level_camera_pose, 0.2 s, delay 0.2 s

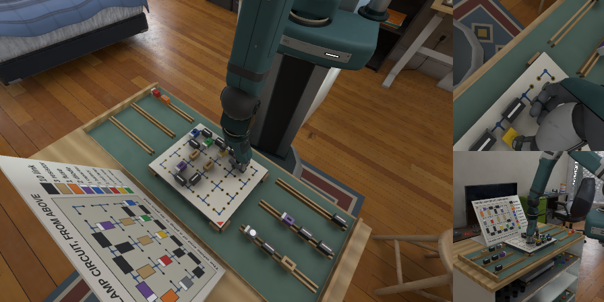R 26 529 354, -47 80 37, 63 60 -50, 20, tips 15 37 124, 23 71 100, 5 74 105. Base. Camera 599, 4 83 56, 100 -5 0
R507632339453580537563560450020t500500500i500500500m500500500 B500500500

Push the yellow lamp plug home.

R507628339453580537563560450015t502505499
